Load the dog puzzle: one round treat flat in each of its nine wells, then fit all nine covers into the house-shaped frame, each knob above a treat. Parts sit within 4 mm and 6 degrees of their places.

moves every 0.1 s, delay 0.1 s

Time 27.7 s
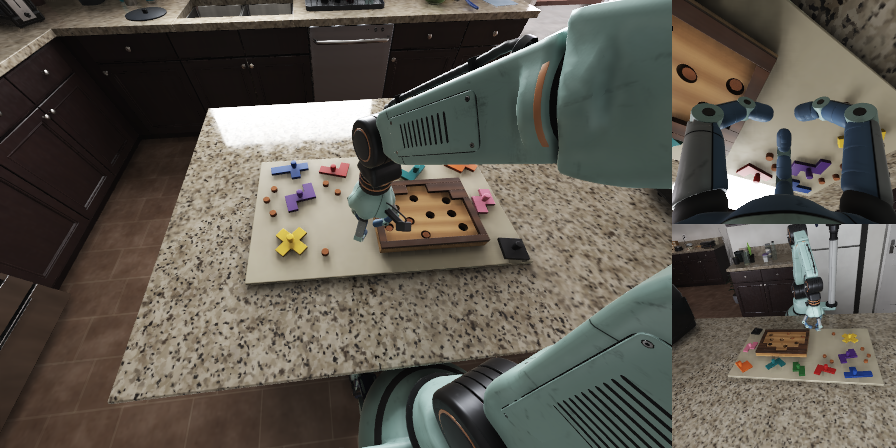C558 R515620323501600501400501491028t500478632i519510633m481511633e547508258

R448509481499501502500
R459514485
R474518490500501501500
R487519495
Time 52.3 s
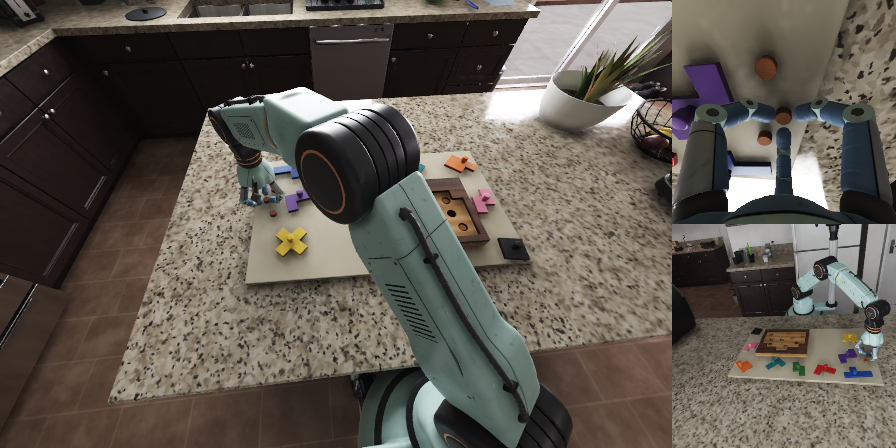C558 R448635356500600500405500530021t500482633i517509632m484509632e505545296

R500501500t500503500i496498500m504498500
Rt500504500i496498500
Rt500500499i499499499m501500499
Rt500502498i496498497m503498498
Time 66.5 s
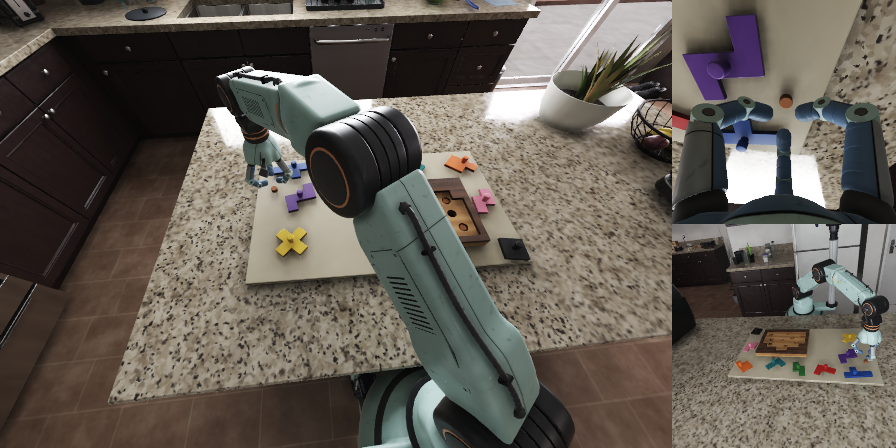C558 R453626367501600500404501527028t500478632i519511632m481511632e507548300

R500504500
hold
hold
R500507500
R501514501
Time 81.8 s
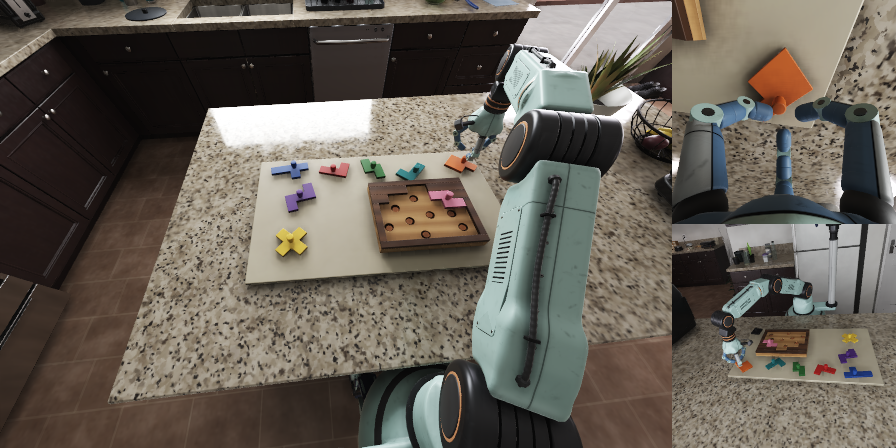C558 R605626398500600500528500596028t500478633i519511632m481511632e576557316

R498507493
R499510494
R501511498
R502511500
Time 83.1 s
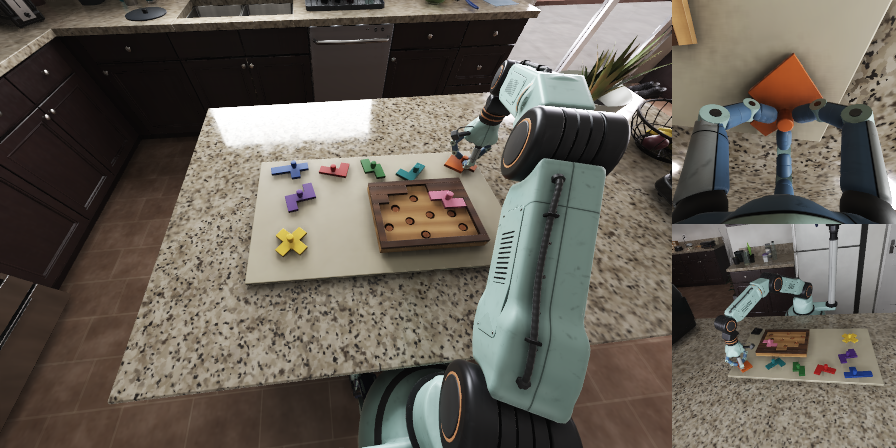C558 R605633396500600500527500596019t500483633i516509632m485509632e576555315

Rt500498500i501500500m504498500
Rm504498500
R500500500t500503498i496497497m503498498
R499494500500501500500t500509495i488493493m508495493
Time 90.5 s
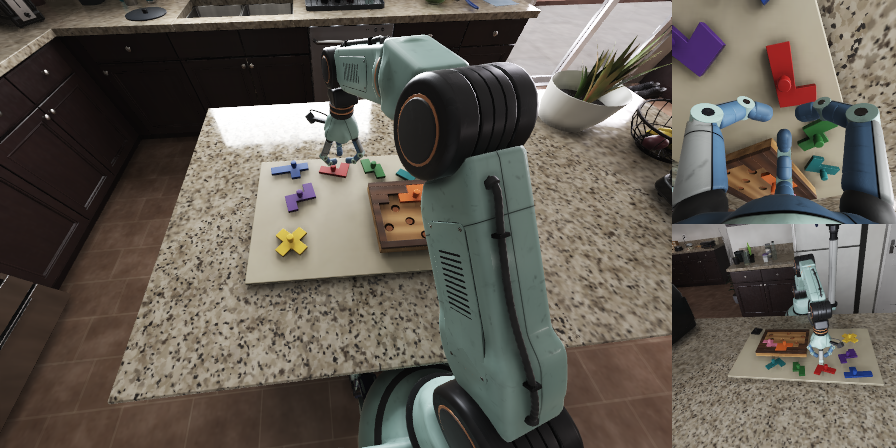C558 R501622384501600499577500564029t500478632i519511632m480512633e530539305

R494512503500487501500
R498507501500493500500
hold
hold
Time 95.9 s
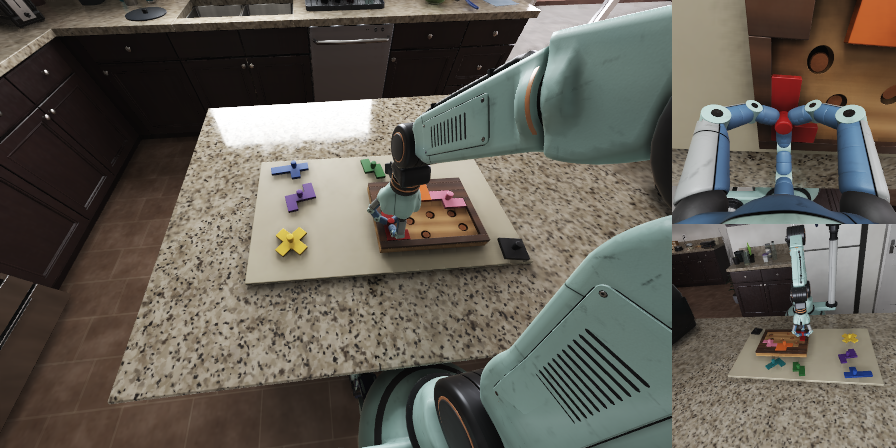C558 R534628330500600500593500463012t500486631i512507631m488506631e547510264

Rt500503498i496497497m504497497
R500499500t500499500i501500500m499500500
Rt500497500i502501500m498501500
Rt500495500i504502500m496502500
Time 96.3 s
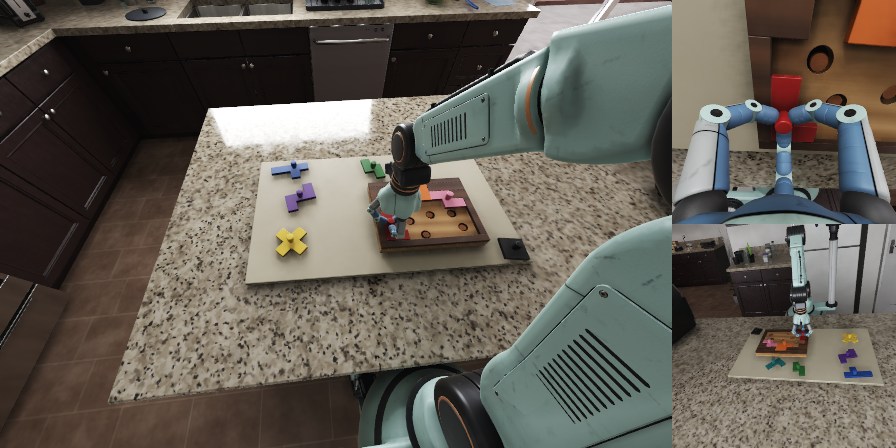C558 R534628330500600500593500463014t500485632i513507632m487507632e547510264

Rt500493501i505504500m494504500
Rt500496500i505503500
hold
R500499500i501501501
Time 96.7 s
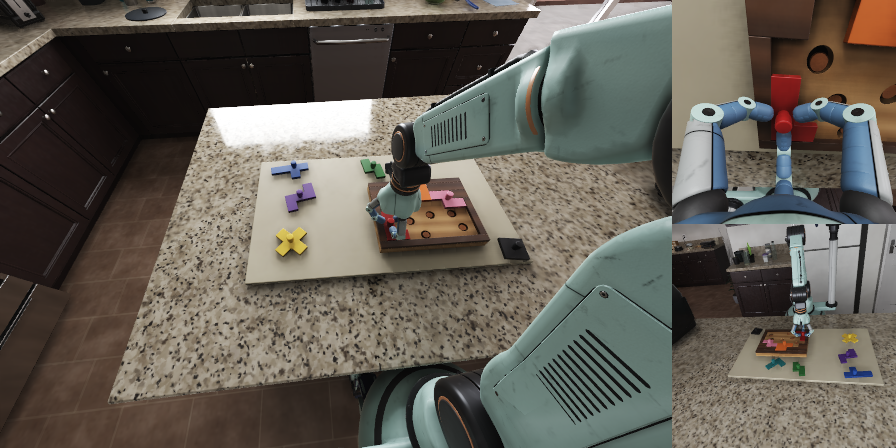C558 R534628330500600500593500463026t500478633i518510632m482510632e547510264

R499492501
R498483502500498500500
R490479509500493500500t500500501
R479481518501488500500
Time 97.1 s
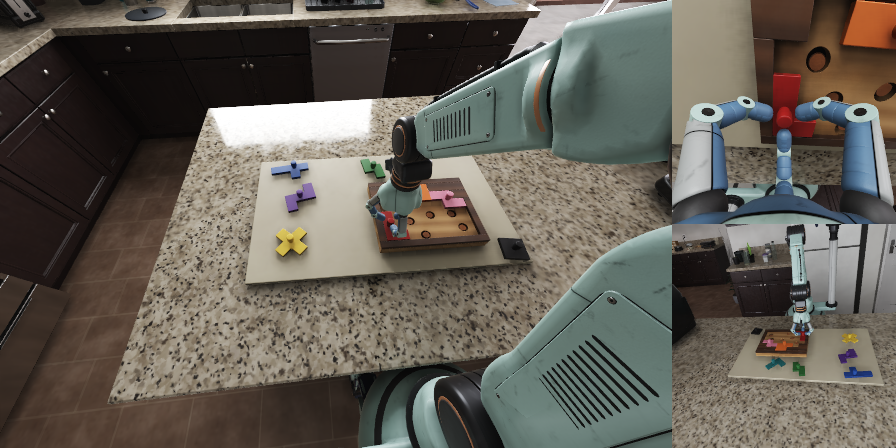C558 R534624330500600500593500464028t500478632i519511633m481511632e548509262

R468489528501484500500
R462496534500482501500
R459499537500481501500
R458500538501480500500
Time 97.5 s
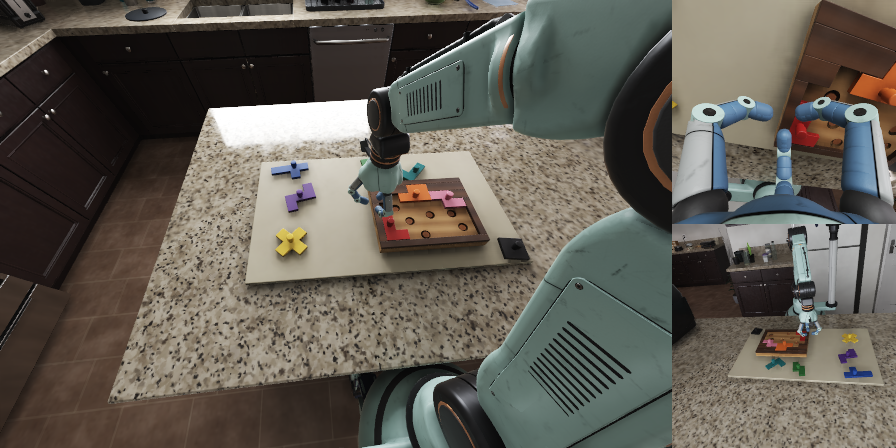C558 R521618342500600500599500486028t500478633i519511633m481511632e544512270

R459502536502480500500
R458503536502480501500
R457502537502481501500
R457501537502481501500
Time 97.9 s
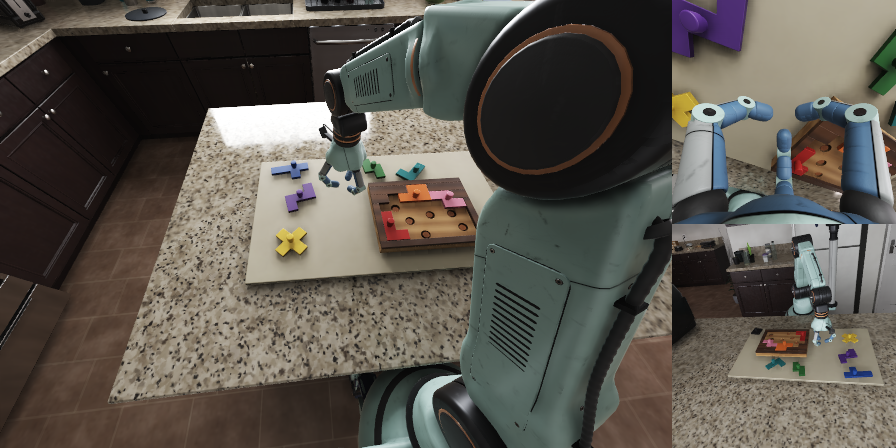C558 R503619358500600502599500517028t500478633i519511633m481511632e535521285

R457501538501480501500
R459501538501481500500
R459502537502481500500
R459503536502481500500
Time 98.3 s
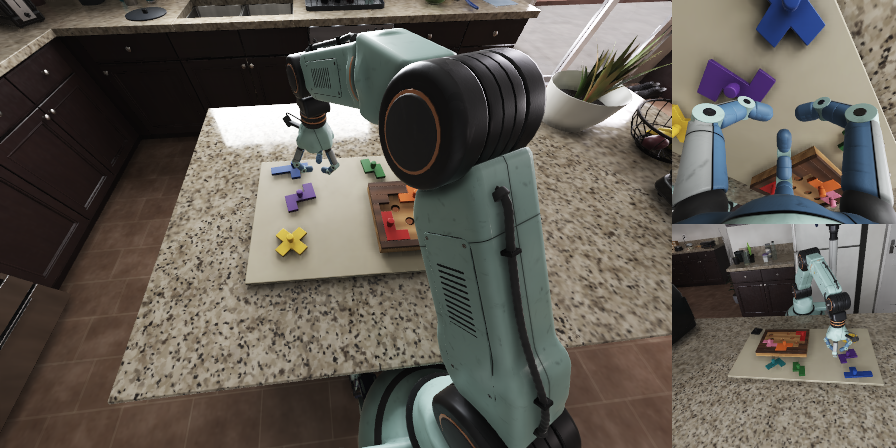C558 R484619374500600502589499545028t500478633i519511633m481511632e524535298

R463507532502482500500
R471513526502485500500
R482517517502489501500
R492517508501492501500
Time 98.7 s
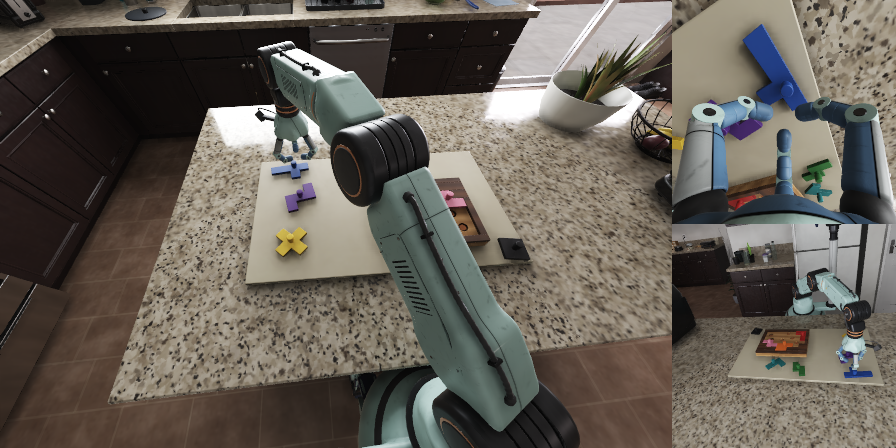C558 R468622388499600504574498567028t500478633i519511633m481511632e512558310

R498510503
hold
hold
R500500500
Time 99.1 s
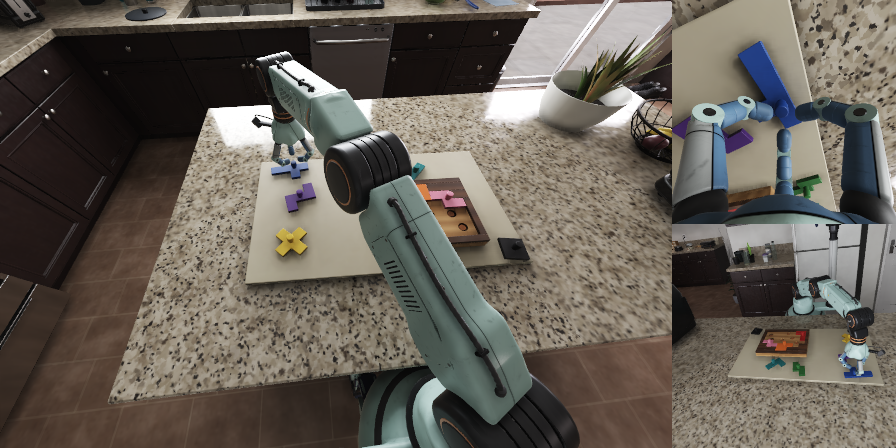C558 R466627390498600505569498572028t500478633i519511633m481511632e510563312

R500501500
R500507499
R500513499
R500514499
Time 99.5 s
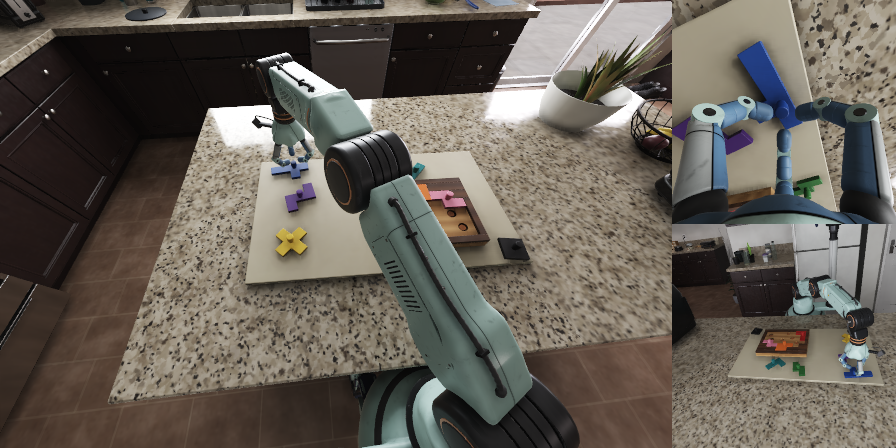C558 R466628390498600505569498572028t500478633i519511633m481511632e510563312

R500512499
R500507499
hold
hold
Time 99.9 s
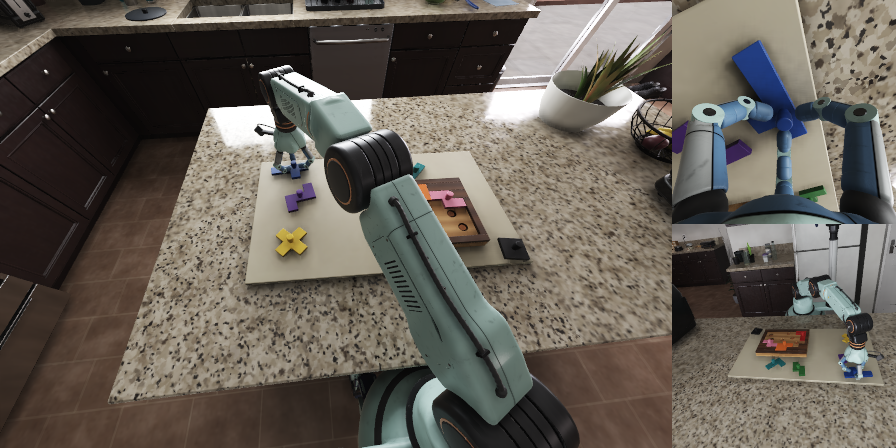C558 R466633390498600505570498572028t500478633i519511633m481511632e511563312

R499500501t500505500i495497500m504498501
R499501501
Rt500505500i495497500m504497500
Rt500504500i495497500m505497500
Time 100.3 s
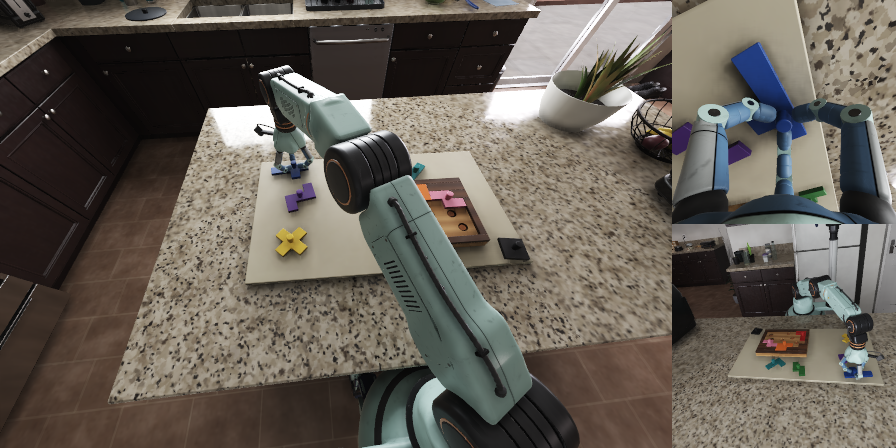C558 R465633390498600505570498572020t500482633i515509633m484510633e510563312

Rt500504500i495497500m505497500
Rt500499500i499499500m505497500
Rt500502498i496497497m504498497
R500499500t500507494i489493491m510494491
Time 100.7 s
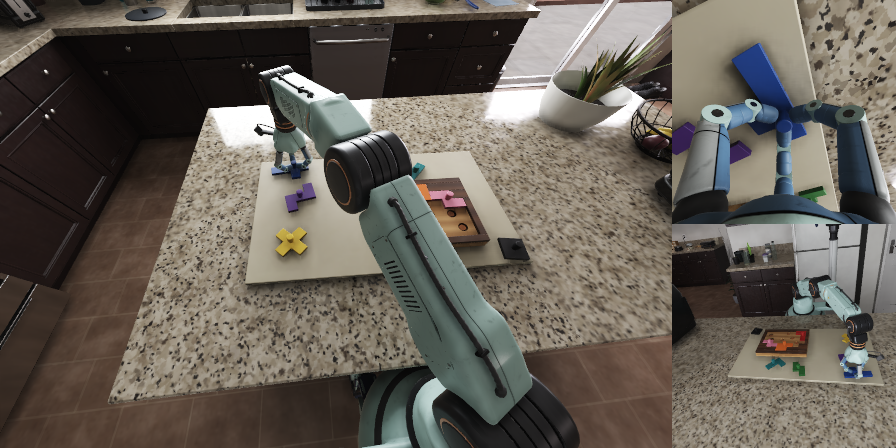C558 R465633390498600505570498572015t500484633i513507634m487507634e510563312

R500493500500499500500t500510493i486493489m512493490
R501485499500497500500m511494491
R504479497500490499500i488494491m511494492
R509475495500482499500t500508495
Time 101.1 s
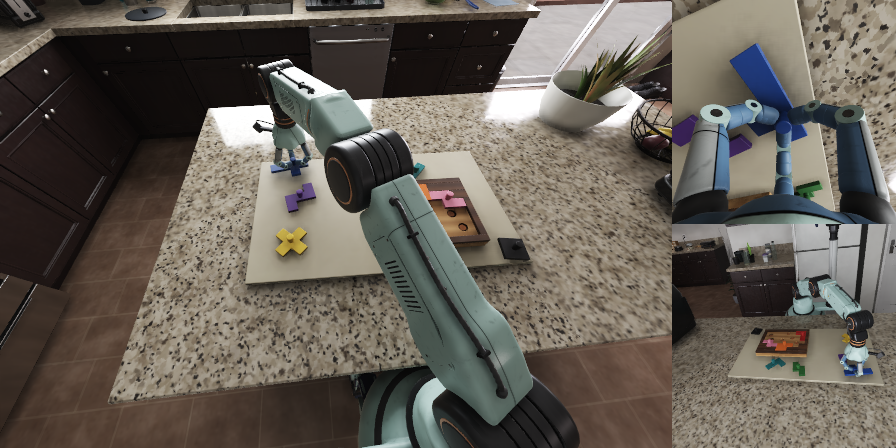C558 R466629389498600505566498575012t500485632i512507632m488507632e511562312

R517475489500476499500
R526478483500472498500t500510494i487492490m512493491
R531484478500470498500t500511493i485492488m514492489
R534491475499469498500t500512492i484491487m515491487
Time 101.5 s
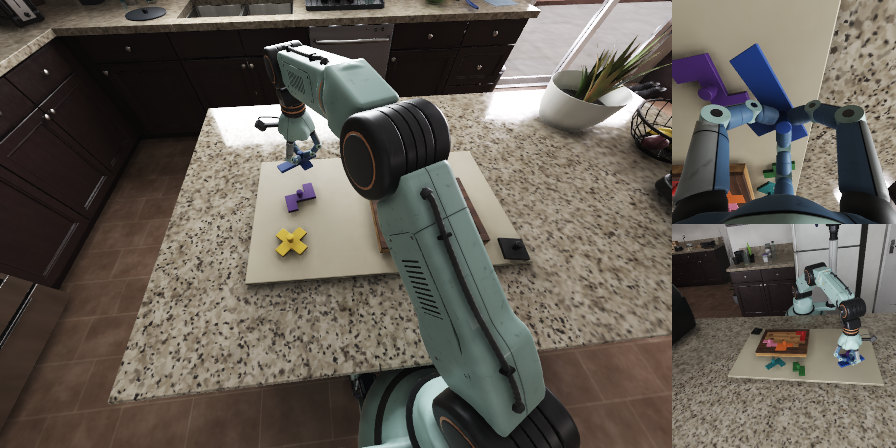C558 R475619384499600505534496594012t500485632i512506632m488507632e516549307

R535495474499469498500
R534497475499470499500m515491488
R534498475499470499500
R534499475499470498500
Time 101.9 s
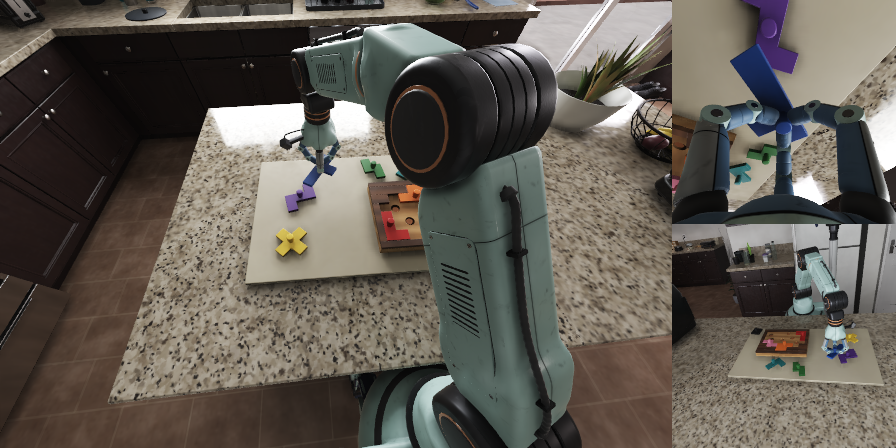C558 R490617373498600504487496599012t500486631i511506632m488507631e527532296

R535500476499470498500
R535500476499469499500
R535500476499469499500
R535500475499469498500
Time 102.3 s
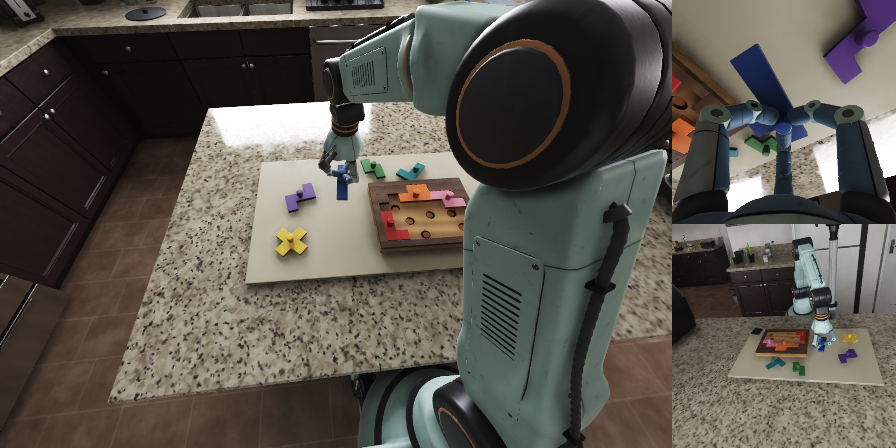C558 R505617362498600503443497582012t500486631i511506632m488506631e535522287

R534500476499470498500
R535500476499470499500
R535500476499470499500
R535500476499470499500
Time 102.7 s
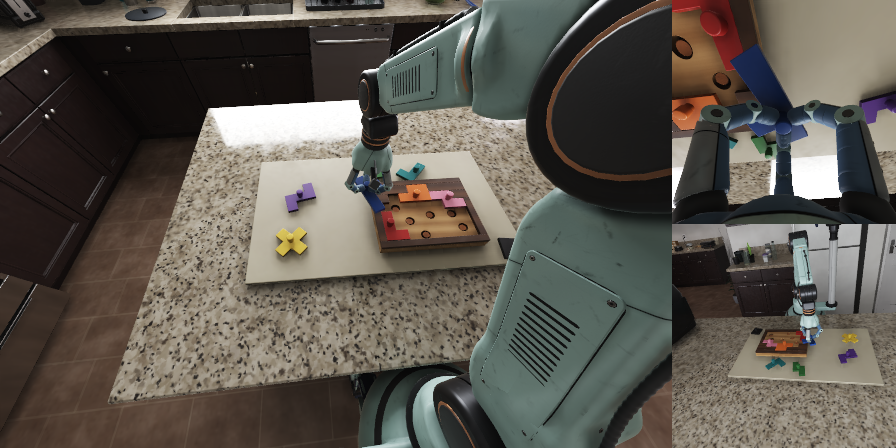C558 R521617351499600502412498548012t500486631i511506632m488506631e542515277

R534500476499469499500
R534500476499469499500
R536500476499469499500
R536500475499470499500
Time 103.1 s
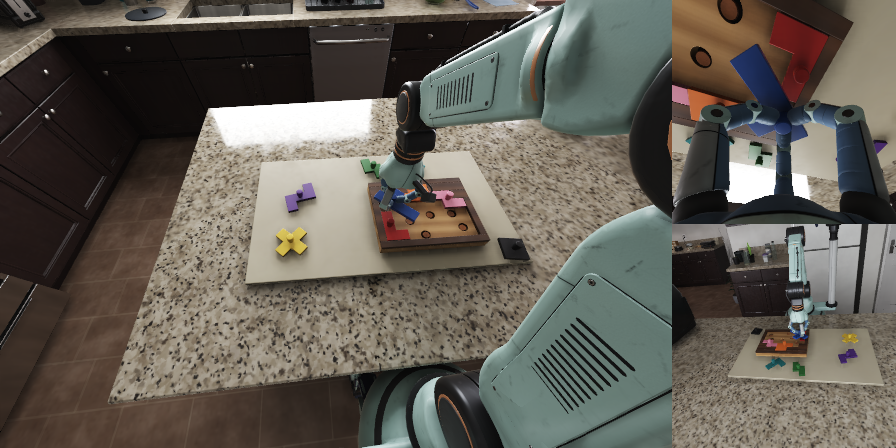C558 R537617340499600501400499503012t500486631i511506632m488506631e548511267

R536500475499470499500
R534501476499470499500
R529504479499473499500
R524508483499477499500
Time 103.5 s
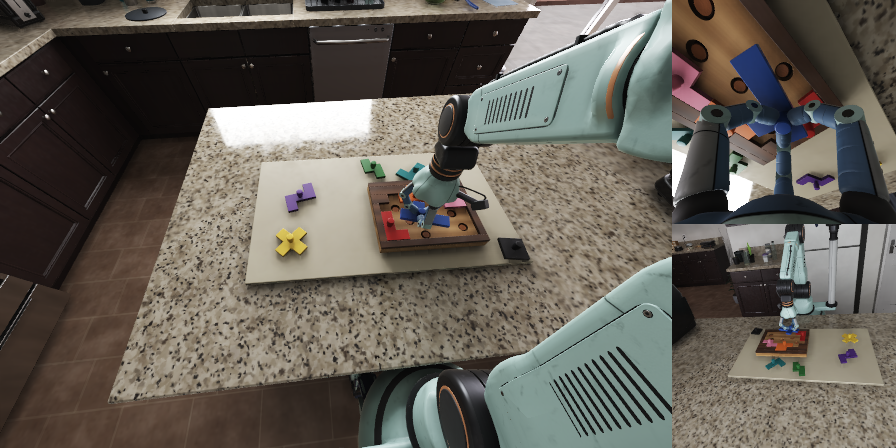C558 R552618329499600499409499459012t500486631i511506632m488506631e550508258

R515511489499483499500
R507511495499488499500
R503507499500493499500t500510494i486492489m513492490
Rt500508495i489493492m510494493
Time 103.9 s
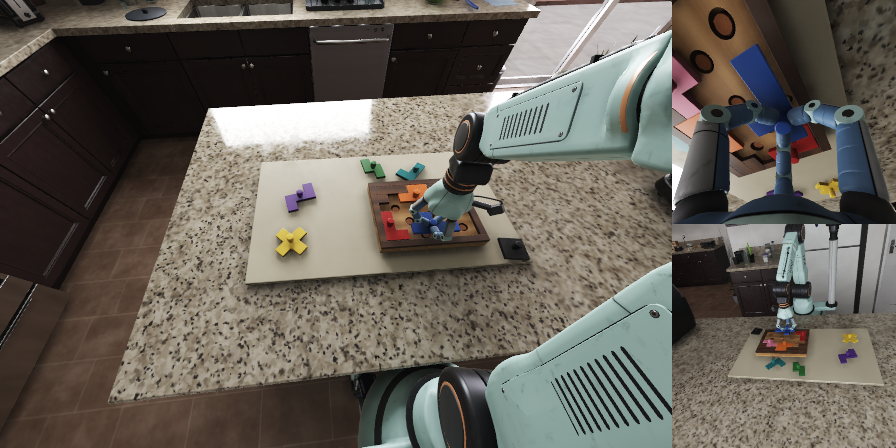C558 R558622325500600498421499438012t500485631i511506632m488507631e551508257

hold
hold
R499503500500502500500
R499507500500503500500
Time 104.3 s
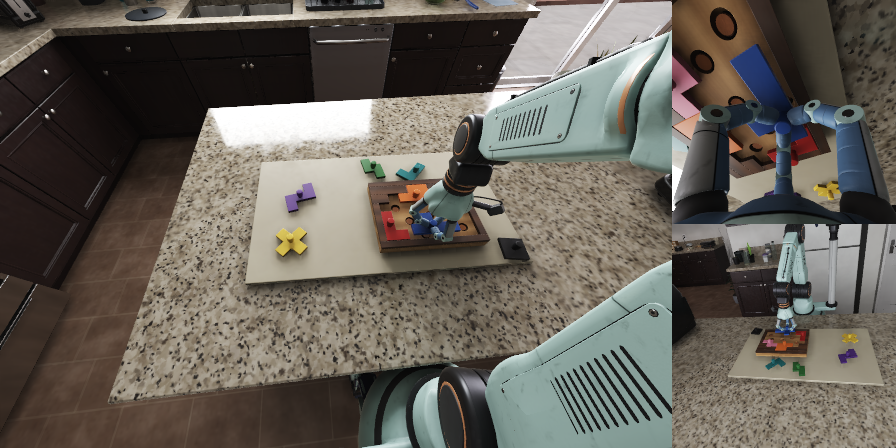C558 R558623325500600499422499438012t500485632i512506632m488507632e551508257

R499509500
R499508500500501500500
R500507500
R500506499
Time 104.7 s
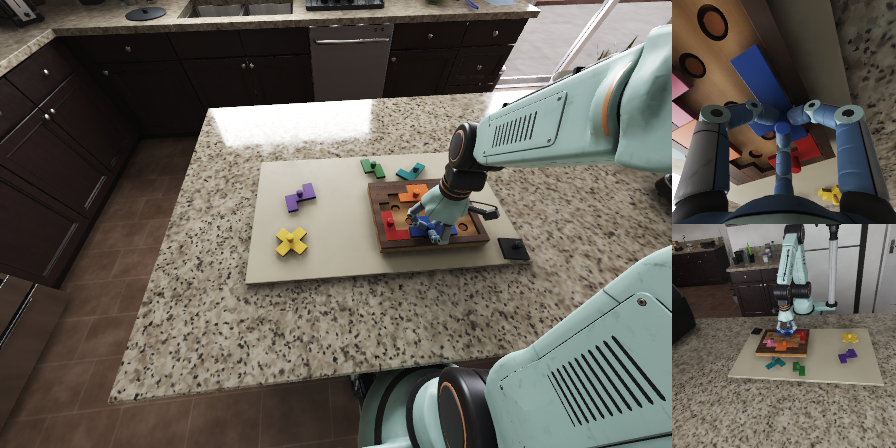C558 R558626325500600499420499440012t500485632i512506632m488507632e551508259

R499504498
R498502498
R498501498
R499501499
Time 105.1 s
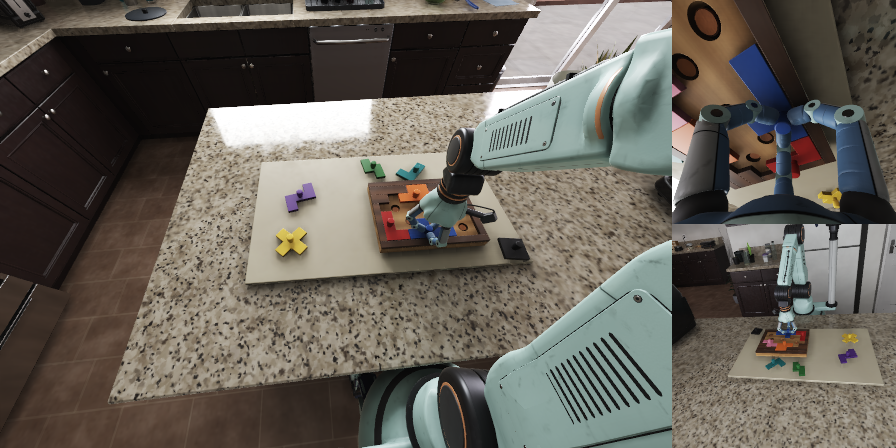C558 R557628324500600499420499440012t500485632i512506632m488507632e551508260

hold
Rt500509495i487493491m512492491
Rt500507496i489494493m510494493
Rt500503499i496498498m504498498
R500500500t500499500i501500500m499500500
Rt500497500i503501500m497501500
Rt500495500i504502500m496502500
Rt500493501i507504500m494504500
Rt500496500i505504500m496503500
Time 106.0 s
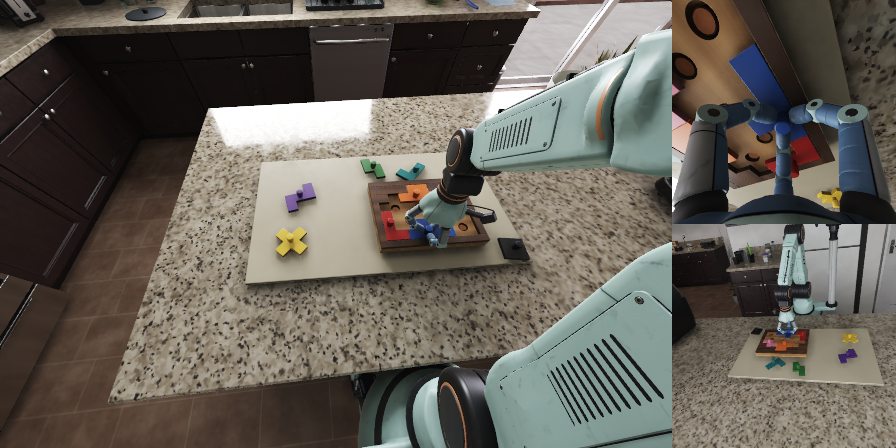C558 R557628324500600499420499440018t500482632i514507632m485508632e551508259

hold
R500498500
R500492500
R501486500500502500500t500500501
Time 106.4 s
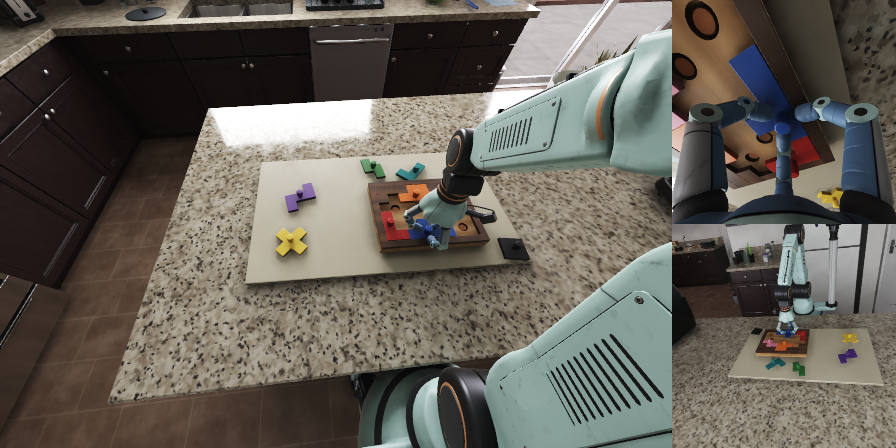C558 R557628324500600499420499440028t500478632i519511632m481511632e551508259

R511484499500509500500
R522485498500516500500
R535490496500521500500
R544495494500524499500
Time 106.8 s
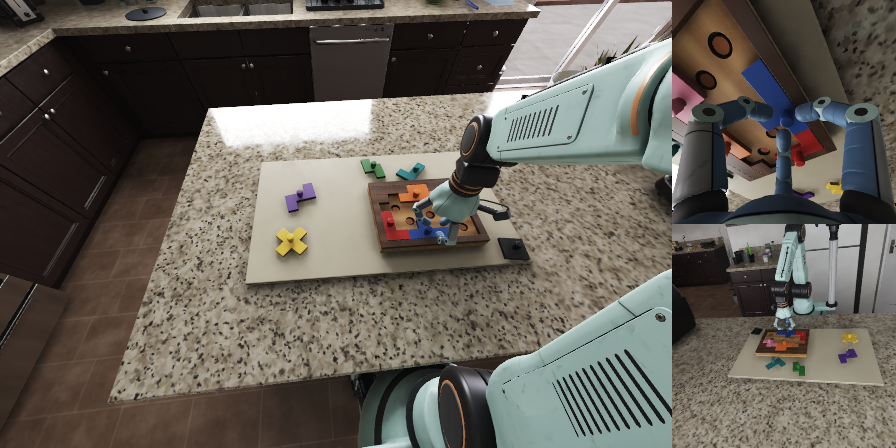C558 R562621324500600499413499451028t500478633i519511632m481511632e551507255

R547498493500525499500
R549499493500526499500
R550500494500527499500
R549501494500526499500
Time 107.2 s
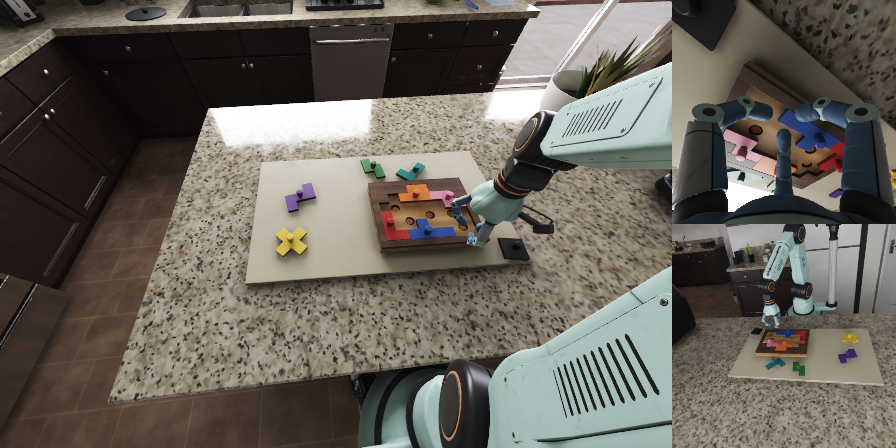C558 R582620321499600499401499487028t500478633i519511632m481511632e552507256

R549501494500526499500
R546502494500525499500
R541507494500523499500
R533512495500520499500
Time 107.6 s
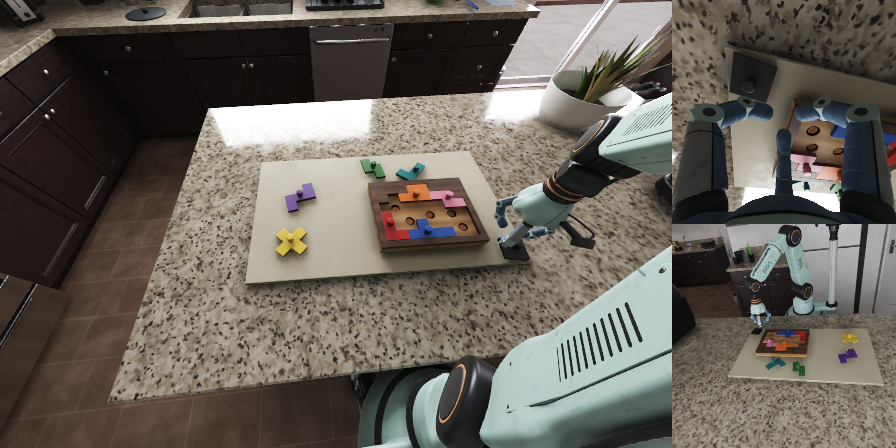C558 R603620318499600500404499527028t500478633i519511632m481511632e558509262

R522514497500516499500
R510514498500510499500
R503509499500505499500
hold
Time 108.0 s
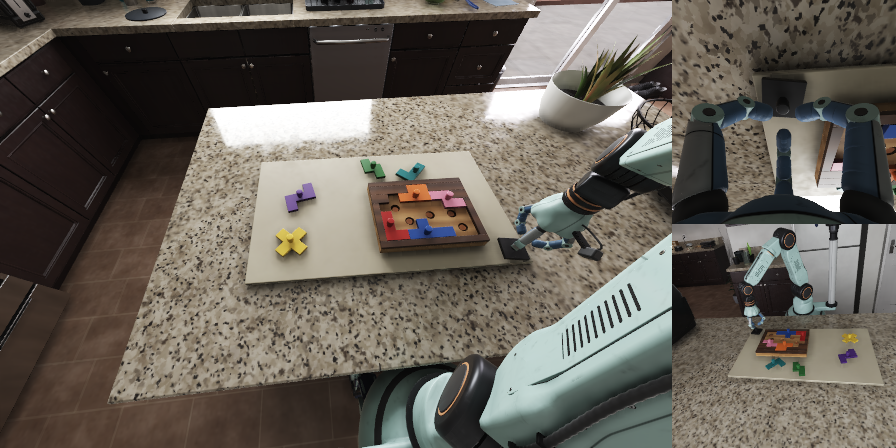C558 R613626317499600500413499549028t500478633i519511632m481511632e564511267

hold
hold
R500508501
R500515502
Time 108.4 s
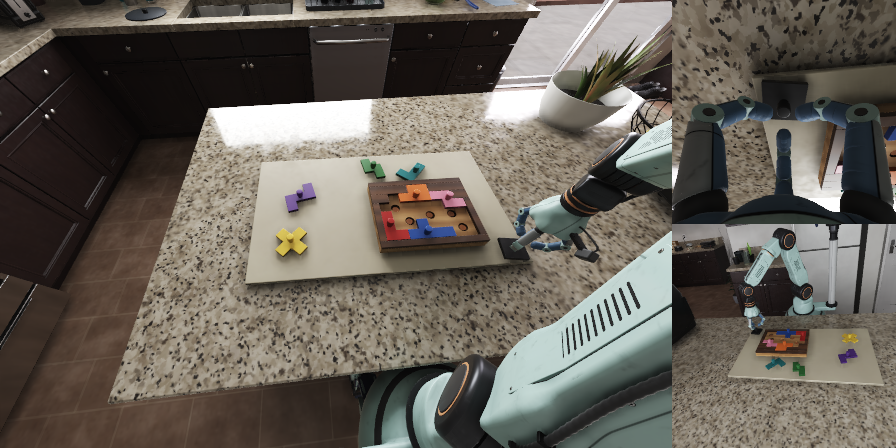C558 R614626317500600500414500550028t500478633i519511632m481511632e564511267

R500516501
R500512500
R499507500
hold
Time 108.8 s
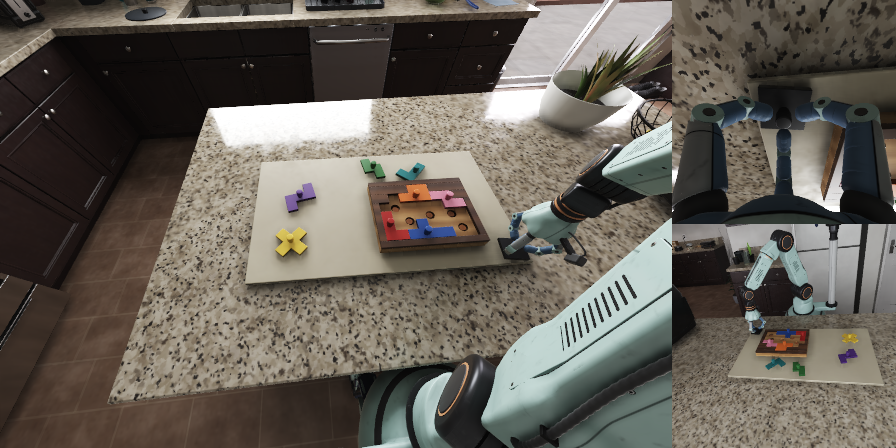C558 R614632317500600500413500550028t500478633i519511632m481511632e567513270

hold
hold
Rt500505500i496498501m504498501
R500501500
Rt500505499i496498500m504498500
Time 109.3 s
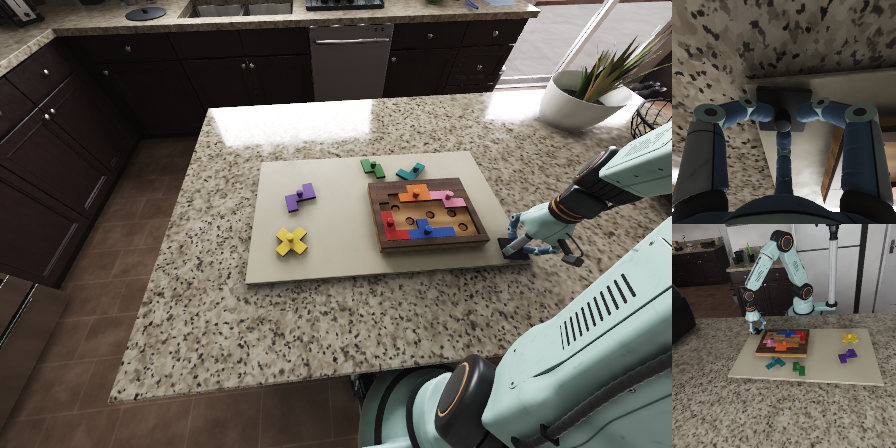C558 R613633317500600500413500550024t500480633i518510633m483510633e567513271

Rt500504500i495497500m505497500
Rt500504500i495497500m505497500
Rt500504500m505497500
Rt500501498i497498497m503498497
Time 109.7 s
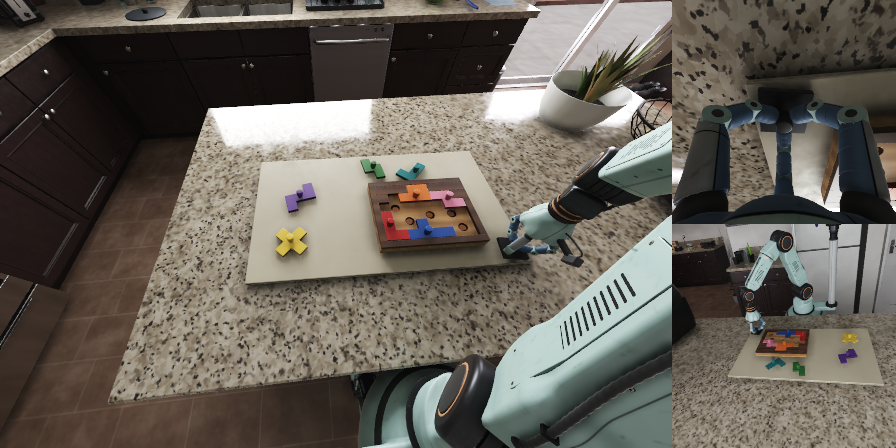C558 R613633317500600500413500550014t500485633i513508634m487507634e567513271

R501500500t500506495i490494492m510494492
R501494500t500511491i484491486m515491486
R500486500t500512491i483490486m516491486
R497478501500499500500t500511492i484491487m516491487
R491473504500497500500t500511493i485491488m515492488
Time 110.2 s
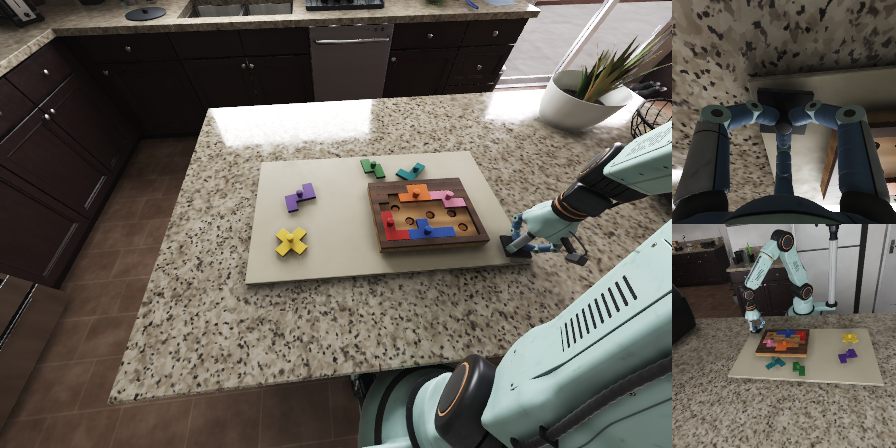C558 R613630317500600500413500550012t500486631i512507631m488506631e566513269

R478476509500496500500
R464483515500495500500
R456491519500495500500
R455497520500495501500
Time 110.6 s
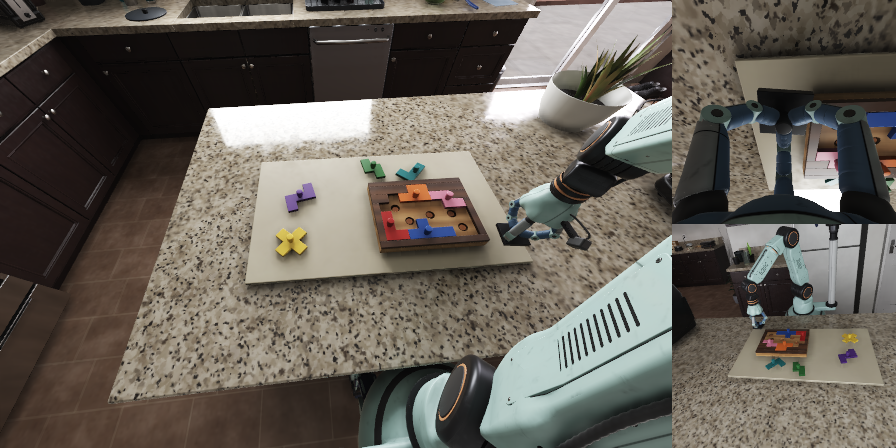C558 R604620321501600501411500545012t500486631i512507631m488507631e559510264

R460501519500496501500
R469503516500497501500
R478507511500497501500
R487510506
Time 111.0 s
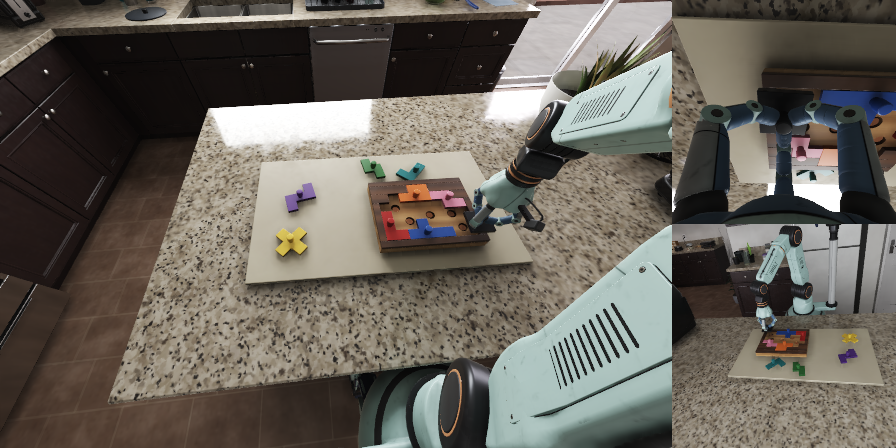C558 R587620329501600500408501539012t500486631i512507631m488507631e555509263

R495507503
hold
R500500500
hold
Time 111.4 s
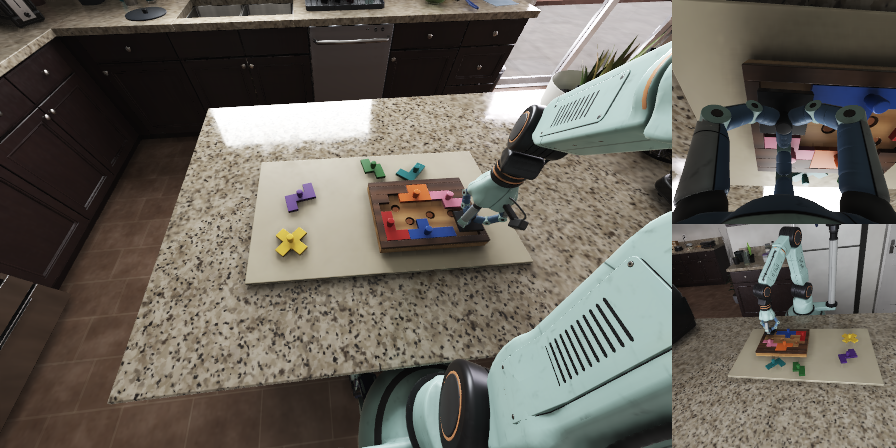C558 R583623331500600500408500538012t500486631i512507631m488507631e555510265

R500501500500499500500
R500505500
R500509499
R500510499
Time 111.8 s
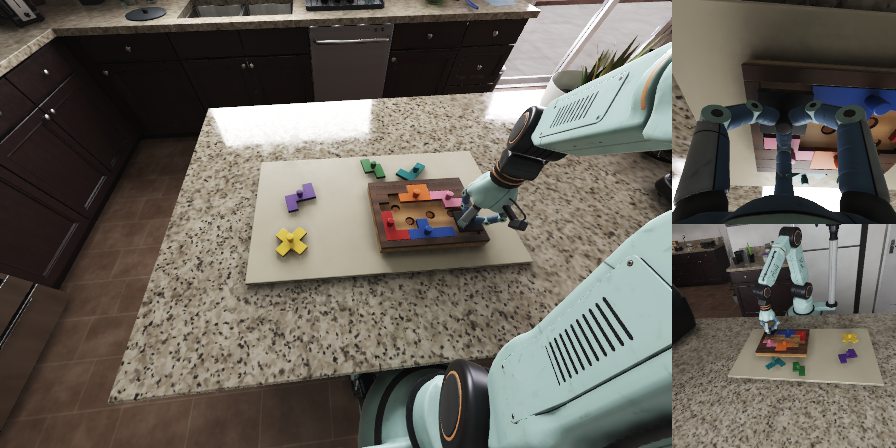C558 R583624331500600500407500537012t500486631i512507631m488507631e556510266

R500509500
R500506499
R501504498
hold
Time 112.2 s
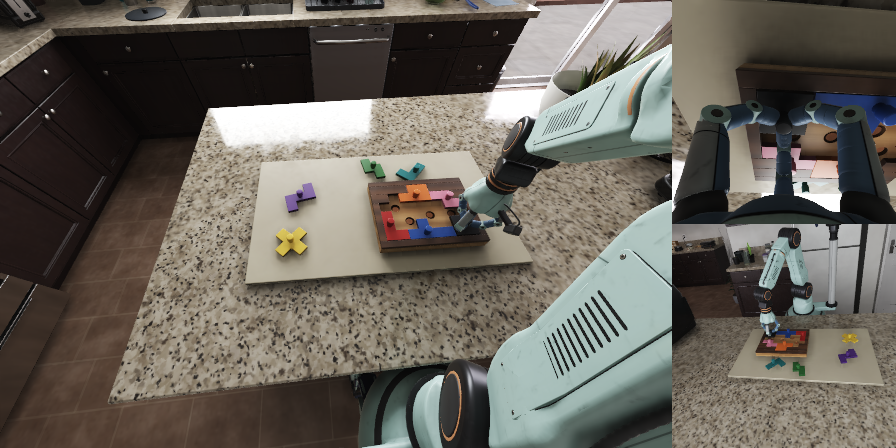C558 R583628330500600500407500537012t500486631i512507631m488507631e556511268

hold
hold
Rt500506497i492495495m508495495
R500499500t500501500i499500500m501500500
Rt500498500i502501500m499501500
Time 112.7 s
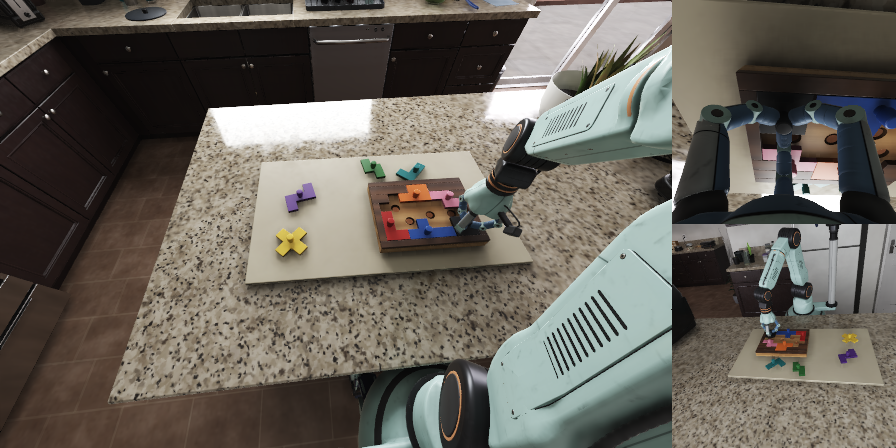C558 R584628330500600500407500537012t500486631i512507631m488507631e556511268

Rt500496499i503502499m497502499
Rt500493500i505503499m495503499
Ri505503500m494503500
Rt500497501i504502501m496502501
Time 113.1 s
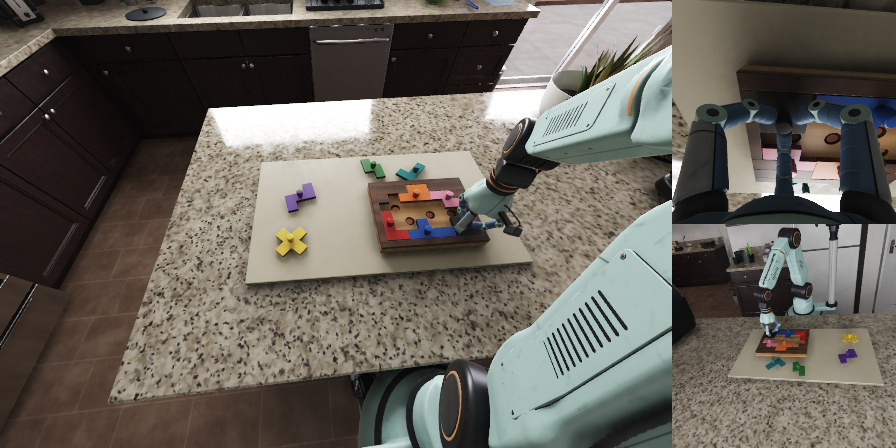C558 R584628330500600500407500537020t500481631i515509631m485509631e556511268

R500499500
R500491499
R499484502500501500500
R494483514500505500500
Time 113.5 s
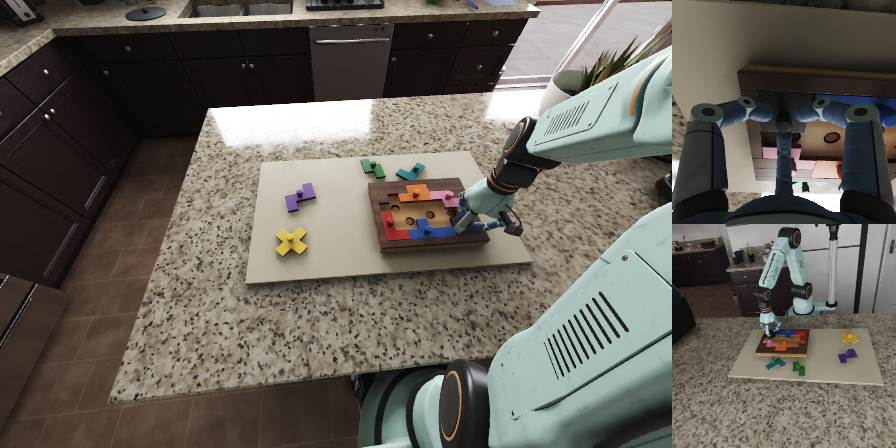C558 R583626330500600500407500537028t500478632i519511632m481511632e556510266

R489485530500509500500
R485492543500511500500
R481498551500513500500
R479500555500514500500
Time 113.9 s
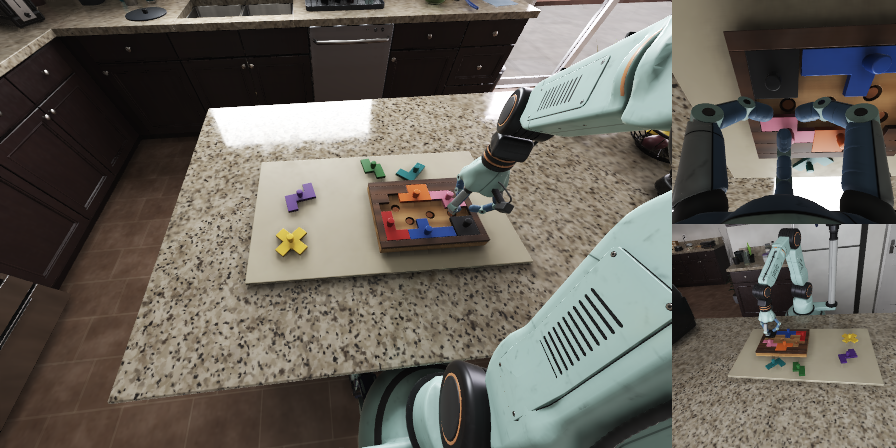C558 R579620342500600500412500548028t500478632i519511632m481511632e556512271

R480500556500514501500
R480500555501514501500
R481501554501514500500
R482505550501513500500
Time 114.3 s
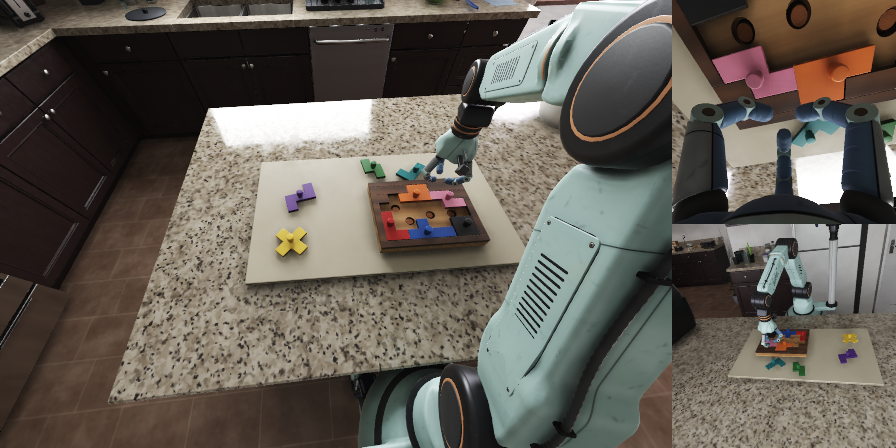C558 R570620366500600499425501566028t500478632i519511632m481511632e556521288

R485510542501511500500
R491515527501508500500
R496516514502505501500
R499510505502503501500
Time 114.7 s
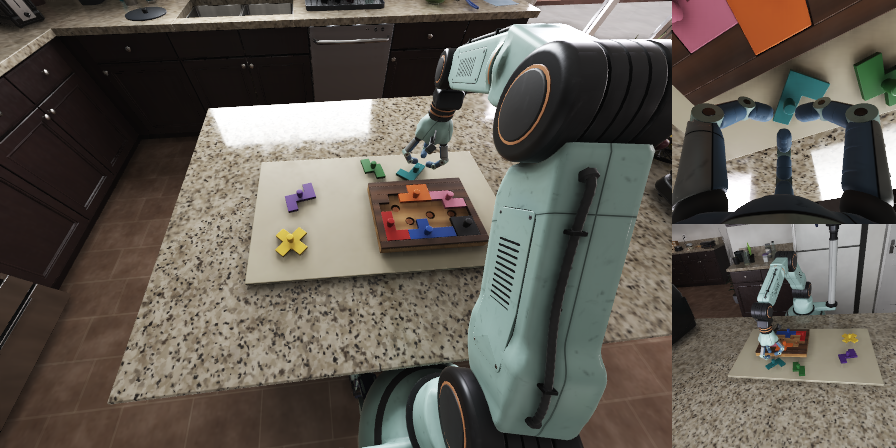C558 R564624384501600499437501577028t500478632i519511632m481511632e555533302

R500503501501501500500
hold
hold
R499508500
